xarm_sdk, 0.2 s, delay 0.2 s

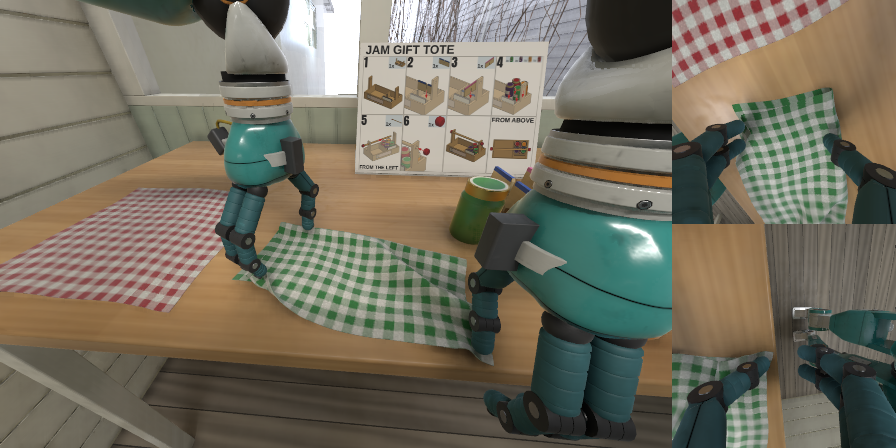R 289 -116 20, -13 0 -99, -99 0 13, 30, tips 0 -24 145, 12 23 147, -12 23 147. L 418 98 33, 0 0 -100, 88 -47 0, 85, tips 0 52 146, 12 -50 146, -12 -50 146. Base. Head 5 35. Camera 196 8 219, 82 7 -57, 9 -100 0
right.set_servo_cartesian([289.1, -116.4, 20.3, 172.7, -0.1, -90.2])
right.set_gripper_position(201)
right.move_thumb(0.0, -24.2, 145.4)
right.move_index(11.5, 22.7, 146.7)
right.move_middle(-11.5, 22.8, 146.7)
left.set_servo_cartesian([418.0, 98.1, 33.4, -179.9, 0.0, 62.2])
left.set_gripper_position(575)
left.move_thumb(0.0, 52.0, 145.8)
left.move_index(11.5, -50.5, 146.3)
left.move_middle(-11.5, -50.4, 146.4)
base.move(0.0, 0.0, 0.0)
head.move(5.1, 35.1)

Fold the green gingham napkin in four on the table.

right.set_servo_cartesian([288.1, -117.2, 35.3, 172.3, -0.1, -90.1])
right.set_gripper_position(222)
right.move_thumb(0.0, -26.6, 146.4)
right.move_index(11.5, 23.0, 146.8)
right.move_middle(-11.5, 23.2, 146.8)
left.set_servo_cartesian([411.0, 101.6, 47.2, -179.9, 0.0, 62.7])
left.set_gripper_position(578)
left.move_thumb(0.0, 52.8, 145.2)
left.move_index(11.5, -50.9, 146.3)
left.move_middle(-11.5, -50.7, 146.4)
